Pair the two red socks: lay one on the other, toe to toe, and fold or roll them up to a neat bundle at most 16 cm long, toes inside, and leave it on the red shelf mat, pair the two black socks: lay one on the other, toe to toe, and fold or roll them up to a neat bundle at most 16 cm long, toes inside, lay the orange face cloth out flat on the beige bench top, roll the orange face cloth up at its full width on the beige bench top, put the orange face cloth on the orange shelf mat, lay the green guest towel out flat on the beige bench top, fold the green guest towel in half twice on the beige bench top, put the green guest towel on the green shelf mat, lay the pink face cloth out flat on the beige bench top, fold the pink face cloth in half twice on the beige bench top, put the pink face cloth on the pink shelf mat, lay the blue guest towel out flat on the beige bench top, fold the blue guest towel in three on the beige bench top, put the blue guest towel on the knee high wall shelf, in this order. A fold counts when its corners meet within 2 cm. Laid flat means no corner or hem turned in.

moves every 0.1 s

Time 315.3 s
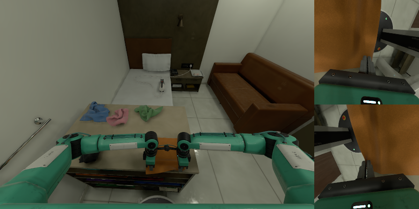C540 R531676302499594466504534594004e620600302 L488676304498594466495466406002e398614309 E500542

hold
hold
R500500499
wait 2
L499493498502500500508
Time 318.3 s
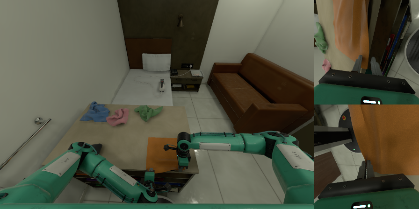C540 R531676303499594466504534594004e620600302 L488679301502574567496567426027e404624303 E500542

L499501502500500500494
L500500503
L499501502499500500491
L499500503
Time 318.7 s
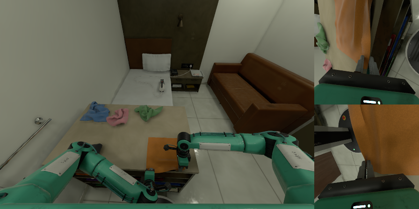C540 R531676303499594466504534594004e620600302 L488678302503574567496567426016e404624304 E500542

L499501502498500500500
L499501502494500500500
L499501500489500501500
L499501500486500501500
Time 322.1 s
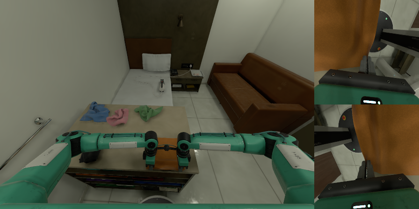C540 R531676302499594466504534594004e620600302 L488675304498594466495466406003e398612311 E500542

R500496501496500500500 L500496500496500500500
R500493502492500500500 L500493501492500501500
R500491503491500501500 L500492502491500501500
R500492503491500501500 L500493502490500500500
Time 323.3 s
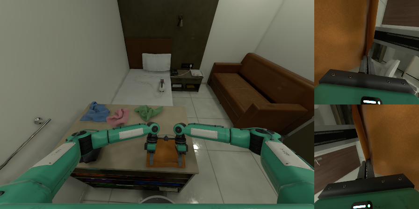C540 R531673308497569427503573569003e611603307 L488673309496568427496427432003e407615312 E500542

L500503501496500500500
R500500500499500500500
R499499499 L499499499500500500500
hold
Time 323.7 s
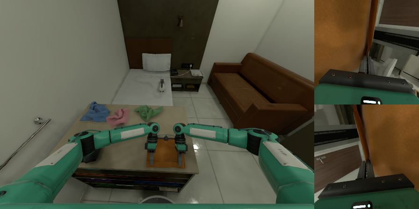C540 R531674308496566425503575566003e609604307 L488674310496566425496425434003e409616312 E500542

hold
L500500499
hold
L500500499
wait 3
R500499499500500500505 L500499498500500500514
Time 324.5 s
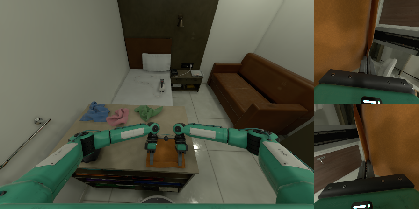C540 R531674308496566425503575566003e609604307 L488674310496566425497425435003e409616312 E500542

R500498498500500500508 L500498498500500500509
L499498498
R500498499 L500499499
R500498505 L500499505
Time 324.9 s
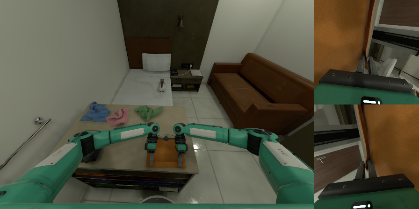C540 R532673308496566425503575566011e610604307 L488674310496565425497424435012e408616312 E500542

R500499512 L500499512
R500499516502500499500 L501498516502500500500
R500498516504500499504 L501497516504500500504
R500495510508500500500 L500495510508500500500e497490507
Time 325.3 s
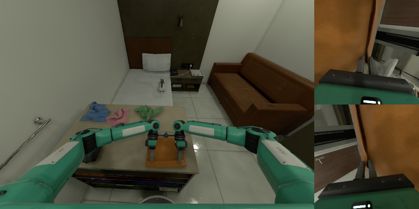C540 R532673314497568427503574568015e608603309 L489673316496567426497426433016e411614314 E500542

R500494504512500500504 L500494504512500499504
R499493501513500499500e510487500 L499493501514500499500
R499493500513500499505 L499493500514500499504
R500493501513500500500 L500493501513500499500
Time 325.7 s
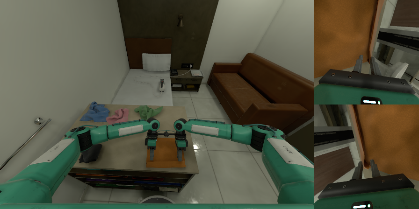C540 R532671316497578438504562578024e612598309 L489671317497579438496438421024e405610315 E500542

R500493501513500500506 L500494500513500500507
R500495497515500499500 L500496497515500500500
R499498492517500499506 L499498493516500499505
R499498490517500499500 L498498491517500499500
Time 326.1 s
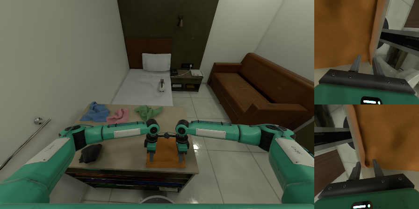C540 R532669315498591460504540591036e617595306 L489669316498591459495459409036e401607315 E500542

R499498490517500499506 L498498490517500499507
R500499491517500499500 L499499491517500499500
R500499491517500500506 L500499491517500500505
R500499491517500500500 L499499491517500500500
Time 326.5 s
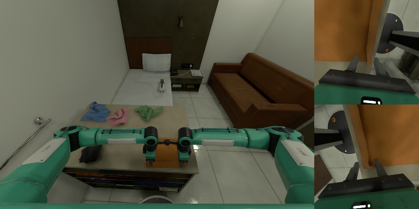C540 R532669311499599484504516599048e621595304 L489669313498599484495484401048e397607314 E500542

R499498491516500499500e503501498 L499498491516500499500
R499498494510500499500 L499498494510500499500
R499499498504500500500
hold
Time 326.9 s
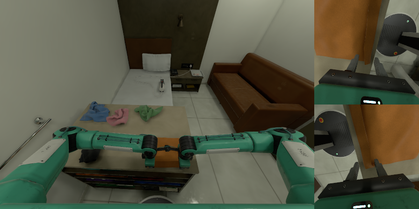C540 R532668310500600500505500600048e622595303 L488668311499600500495500400048e396607314 E500542

L501500500500500500500
R500500499500500500489 L500500498501500500489
R499506496502500500500 L499506491502500500500
R499512493503500500500 L499512486503500500500
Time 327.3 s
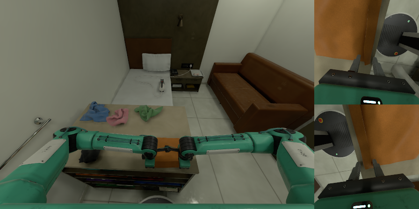C540 R531669309500600501505499600037e622595302 L488669310499600501495501400037e396608313 E500542

R499513494 L500514489
R500512498501500500500 L500513495501500500500
R500512499 L499512499e500501499
R499510500501500499495 L499511500500500500496
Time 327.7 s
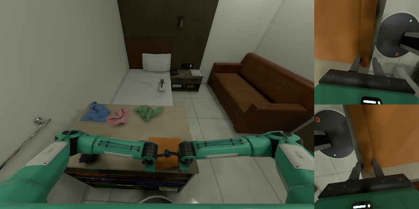C540 R531675308500600503505497600037e622599301 L488675307499600503495503400037e396610311 E500542

R499505500 L500506501
R500501501500500500496 L500502501500500500493
R500500502 L500500501
R500500502500500500496 L500500502500500500494
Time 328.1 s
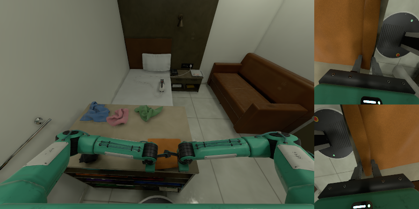C540 R531677309500600503505497600028e621599301 L488677308499600503495503400029e397611312 E500542

R500499502
R500499502500500500495 L499500502500500500497
R499499502 L499500502
R499499501499500500497 L499500502499500500496
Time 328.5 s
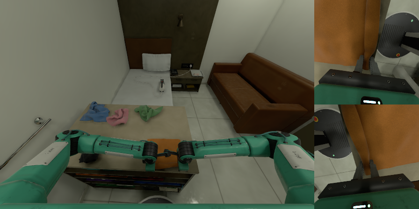C540 R531677310500600503505497600019e621599302 L488677309499600503495503400020e397610312 E500542

R500498501498500500500
R500499501498500500497 L500500501498500500497
R500499501 L500500501
R500499501499500500500 L500500501499500500500
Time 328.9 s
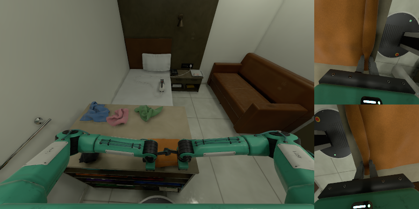C540 R531677310500600501505499600015e621599302 L489677310499600501495501400014e397610312 E500542

L499500501
hold
hold
hold
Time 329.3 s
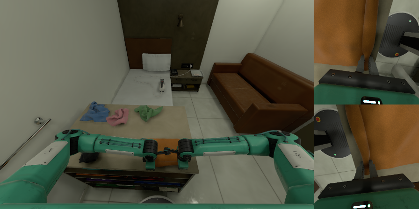C540 R531677311500600500505500600015e621598302 L488677310499600500495500400014e397610312 E500542

R500499500498500500494 L500499500498500500496
R500498501496500500500 L500498501496500500500
R499498502496500500500 L500498501495500500497
R499497501495500500500 L500498501495500500500
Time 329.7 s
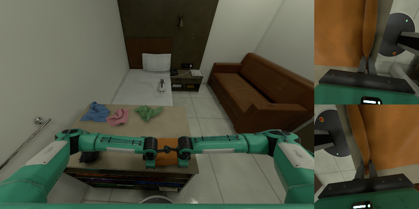C540 R531676311500600495504505600014e621598303 L488677311499600495495495400006e397609312 E500542

R500497500491500500500 L500497501492500500500
R500497500488500501490 L499497500488500500500
R500497500487500501500 L499497500486500501500
R500497500486500500495 L500497500486500501500
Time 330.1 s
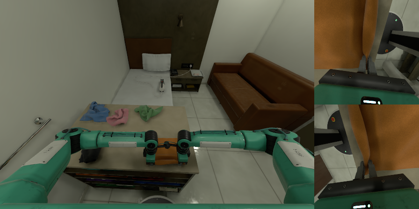C540 R532675312499597477504523597013e620597304 L489675311498597477495477403006e398609313 E500542

R500497500486500500500 L500497500486500501500
R499497500486500501500e493499507 L499497500486500500500
R499497500486500501500 L500497500486500500500
R500496500486500500500 L500497500486500501500
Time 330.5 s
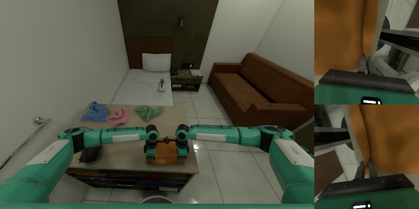C540 R532674312498590457504543590013e617596306 L489674312498590457496457410006e400609314 E500542

R500497500486500500500 L500497500486500501500
R500499500485500501500 L499498500485500500500
R500499500484500501500 L499499500484500500500
R499499500484500501500 L499499500484500501500
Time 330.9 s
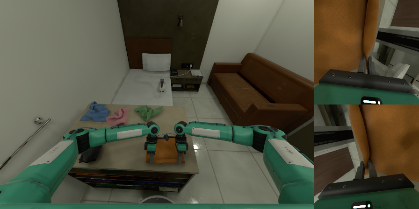C540 R532673313497578437503563578013e613599308 L488674312497578437496437423006e404612314 E500542

R499499501484500500500 L500499500484500501500
R499499500485500500515 L500499500485500500510
R500497499491500500503 L500498500491500500500
R501499500 L500497500
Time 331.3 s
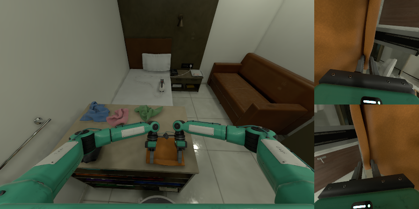C540 R532672313496565424503576565017e608602310 L489673312497565424497424435016e410614314 E500542

R501500505 L499498506e505495505
R500499512 L499498513
R500498516502500500500 L500498516502500500500
R501497516505500500505 L501498515505500500505
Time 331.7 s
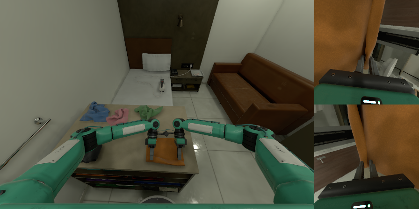C540 R532673318496567426503575567016e606602311 L489673318497567425497425434016e411612315 E500542

R500495510509500499500 L501495509509500500500
R500494502513500499505e510487501 L500493502513500500506
R500493499515500500500 L499493499515500499500
R500492499515500500505 L499493499515500499505
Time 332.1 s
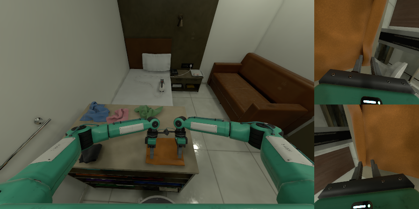C540 R532670320497580440503560580031e610597311 L489671320497580440496440420030e407609317 E500542

R499493499515500499500 L500493499515500499500
R500494499515500499504 L500493499515500499504
R500496496515500499500 L500495496515500500500
R500498494517500499505 L499498494516500500505
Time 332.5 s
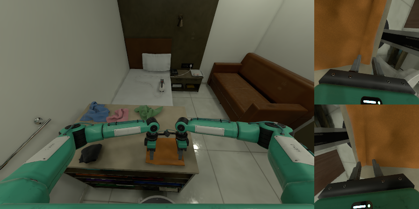C540 R532668319498591459504541591040e616593309 L489668319497591459496459409039e402606316 E500542

R500499493517500499500 L499499492517500499500e490493500
R499499492517500500504 L499499492518500499504
R499499492517500500500 L499499493518500499500
R499500492517500499505 L499500492517500499505
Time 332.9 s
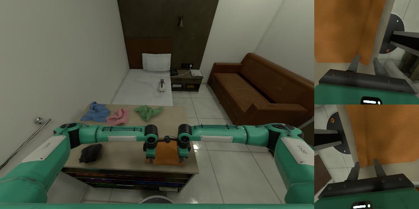C540 R532668317499599484504516599049e620592306 L489668316499599485495485401048e398604316 E500542

R499500492517500499500e504499497 L499500492517500500500
R499499493516500499500 L500500493516500500500
R500499496510500500500 L500499495510501499500
R500499498504500500500
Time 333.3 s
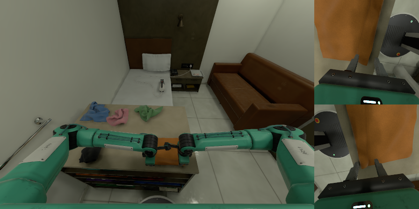C540 R532668315500600503505497600049e622592305 L488669314500600504495504400048e396604316 E500542

L500499500500500500500
R499500499
L500500501499500500479
L500503512496500500500
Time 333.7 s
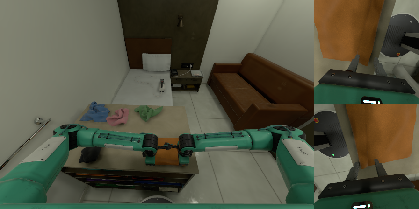C540 R532668315500600503504497600049e622593305 L489669315500600502495502400034e397604315 E500542

L500506524492500500463
L500507529490500500500
L500508528490500500500
L500509517494500500500
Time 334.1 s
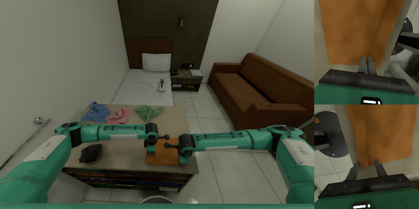C540 R532669314500600503504497600049e622593304 L489672326499599489495489401006e399603317 E500542

L500510505
L500511498
L499510498501500500505
L499506498
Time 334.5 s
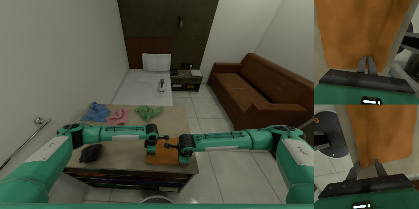C540 R532668314500600503504497600049e622593305 L489677327499599488495488401008e400605316 E500542

L500502497502500500507
L500502497503500500500
L499503496502500500505
L499503495502500500500
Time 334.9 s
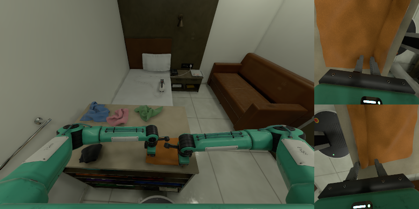C540 R532669315500600503504497600049e622593305 L489677327499600491495491401020e399605316 E500542

L499503495502500500504
L499503495
L499503496500500500505
L499503495500500500500
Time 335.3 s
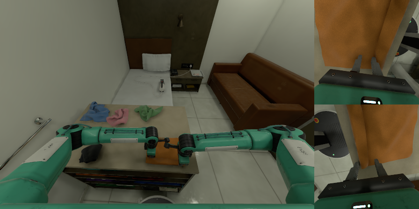C540 R532669315500600503504497600049e622593305 L489677326499600494495494400030e399605316 E500542

L499503495500500500504
L499503494500500500500
L499503495500500500504
L499503495500500500500
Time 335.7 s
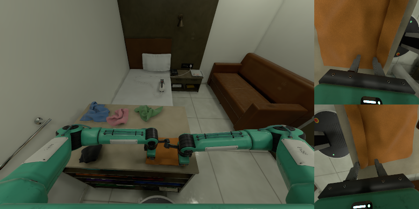C540 R532669315500600503504497600049e622593305 L489677324499600496495496400038e399606316 E500542

L499503496
L499502496
L499502496
hold
hold
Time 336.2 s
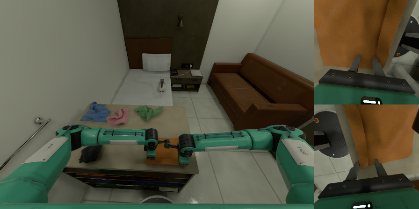C540 R532668315500600503504497600049e622593305 L489677324499600496495496400038e398606315 E500542

L499497497500500500500
L499491497
L500484496502500500500
R500499498500500500493 L500481492504500500503
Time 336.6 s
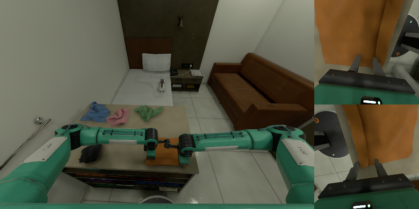C540 R532668314500600503504497600049e622593304 L489674323499600497495497400038e398605316 E500542

R500501493 L499487484504500500503e497495502
R499504488500500500493 L498496475503500500493
R499505486 L498501471502500500500
R499505487 L498502472502500500500
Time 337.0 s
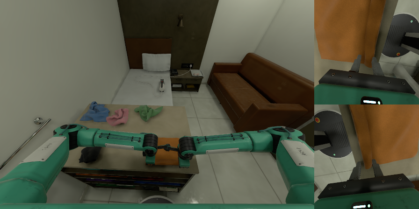C540 R532670311500600503504497600035e622594304 L489670314500600502495502400034e397605315 E500542

R499507492 L498505483
R499509496 L499508493
R499510499 L500510499
R500510499 L500510500
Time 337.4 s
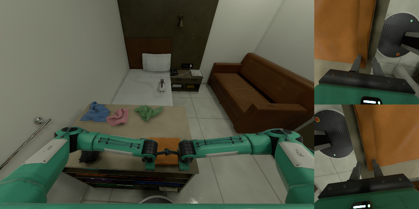C540 R531674309500600503504497600035e621597303 L488674310499600503495503400034e397607313 E500542

R500509499 L500510499
R500508499500500500494 L500509499500500500495
R500505500501500500500 L500505500
R500503501501500500493 L499503502501500500489
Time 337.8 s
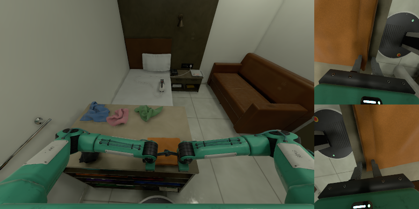C540 R531677309500600504504496600029e621598302 L488677310499600504495504400029e397609313 E500542

R500502502 L499503502
R500502502500500500500 L499503502501500500497
R500502503 L499503503500499500500
R500502503499500500495 L499503502498499500500
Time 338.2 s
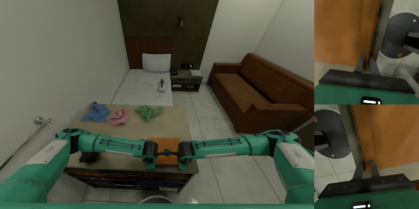C540 R531677310500600505504495600022e621598303 L488677311499600505495505400019e397609313 E500542

R501501502498500500500 L499503502498500500500
R501501501498500500497 L499502502498500500495
R500501501498500500500 L499502502498500500500
R500501501498500500496 L499502501498500500496
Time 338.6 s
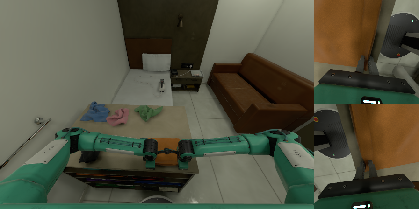C540 R531676311500600502504498600014e621597303 L489677312499600502495502400015e397608313 E500542

R500501502498500500500 L499502501498500500500
L499502501
L499502502499500500500
L499502501
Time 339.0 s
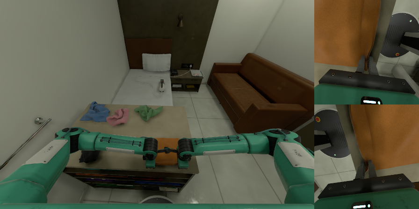C540 R531676312500600500504500600011e621597303 L489677312499600500495500400012e397608314 E500542

hold
hold
hold
R500501502499501500496 L499502501499500500495
R500500503498500500500 L499501502498500500494
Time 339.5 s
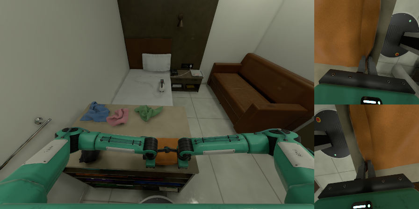C540 R531676312500600499505501600006e621597304 L489677313500600499495499400007e397608314 E500542

R500500503497500500500 L499501503498500500500
R500499503497500500500 L499500503497500500500
R500497502494500500500 L499498502493500500500
R500495501490500500495 L499495501490500501500
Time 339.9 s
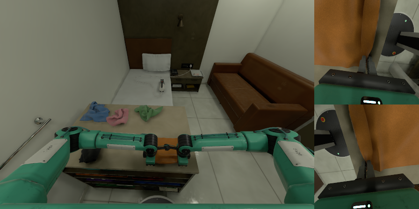C540 R532676313500600491504509600003e620596304 L488676314499600491495491401006e397607314 E500542

R500493501488500501500 L500493501488500501500
R500493501488500501500e496493506 L500493501487500500500
R500493500488500500500 L500493500488500500500
R499493500487500500500 L500494500488500501490
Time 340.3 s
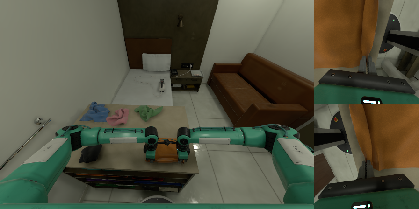C540 R532673313499596473504527596003e619594306 L489673314498596473495473404006e398606315 E500542

R500496502487500501500 L499495502487500501500
R501498505486500501500 L500496504486500500500
R500498505486500500500 L500498505486500500500
R499497504486500500500 L500498505486500501500
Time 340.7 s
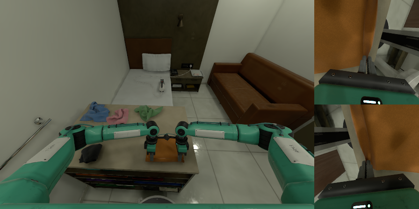C540 R532672315498590456504544590003e616595308 L489672316498590456495456410005e401607316 E500542

R499497504487500501500 L500497505486500501500
R500498505486500501500 L500498505486500501500
R500501504486500500500 L500501504486499501500
R500503503486500500500 L500503503486500500500
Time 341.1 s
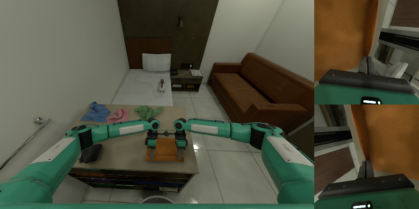C540 R532672317497577436503564577003e611597310 L489672318497577436496436424005e407609316 E500542

R499504503485500501500 L499504502486500500500
R500504503486500501500 L499504501486500501500e518505503
R500502501492500500500 L499503500491500501500
L500501500
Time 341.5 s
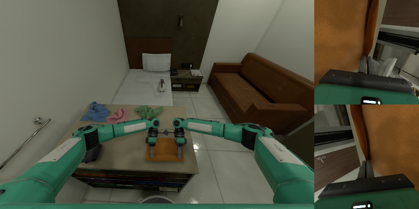C540 R532673319496565424503576565002e605601312 L489673319496565424497424435005e413611317 E500542

hold
R500500499500500500500
hold
hold
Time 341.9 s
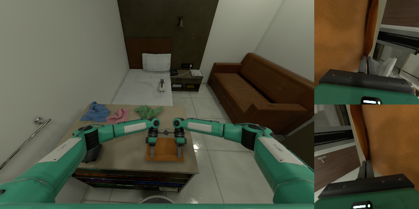C540 R532673319496565424503576565002e605601312 L489673319496565424497424435005e413611317 E500542

R499499498501500500514 L499500498501500500515
R499499497 L499500497501500500511
R500498496 L499499496
R500497497e499496503 L499498497
